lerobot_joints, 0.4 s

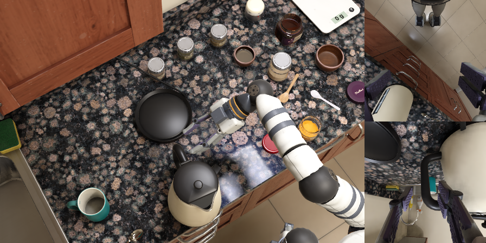R joints 163 -8 -58 81 89 -86 -95, 556 -300 165, 63 47 -62, -60 80 0, 50. L joints 170 4 86 74 -34 -105 76, 280 -28 204, 0 0 -100, 0 100 0, 120. Torso joints 380. Camera 473 174 1434, 9 -38 -92, -97 -23 0
{"right_j1.pos": 163.1, "right_j2.pos": -8.5, "right_j3.pos": -57.7, "right_j4.pos": 80.8, "right_j5.pos": 88.7, "right_j6.pos": -86.4, "right_j7.pos": -95.4, "right_grip.pos": 42, "left_j1.pos": 169.6, "left_j2.pos": 4.3, "left_j3.pos": 86.0, "left_j4.pos": 74.2, "left_j5.pos": -34.0, "left_j6.pos": -104.7, "left_j7.pos": 75.6, "left_grip.pos": 100, "t1.pos": 380.2}

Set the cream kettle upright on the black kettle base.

{"right_j1.pos": 160.3, "right_j2.pos": -9.6, "right_j3.pos": -55.1, "right_j4.pos": 80.2, "right_j5.pos": 91.0, "right_j6.pos": -82.9, "right_j7.pos": -95.4, "right_grip.pos": 42, "left_j1.pos": 169.6, "left_j2.pos": 4.4, "left_j3.pos": 86.0, "left_j4.pos": 74.2, "left_j5.pos": -34.0, "left_j6.pos": -104.7, "left_j7.pos": 75.6, "left_grip.pos": 100, "t1.pos": 380.2}
